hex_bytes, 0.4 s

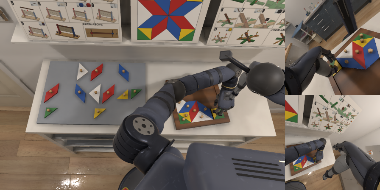R 339 592 312, 0 100 0, 65 0 76, 96, tips 15 -12 123, 21 106 124, 4 106 125, -13 107 122, -28 104 102. L 403 985 382, 0 100 0, 7 0 100, 22, tips 15 -28 124, 24 -65 125, 7 -65 125, -10 -40 66, -22 -39 60. Base. Camera 1057, 2 91 41, 100 -3 0

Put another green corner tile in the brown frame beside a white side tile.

8008008008008008000008008008008008008008008008008008008008008008009F98657CB7F87F446DC4D800800800800800800800800800800800800800800800800800800
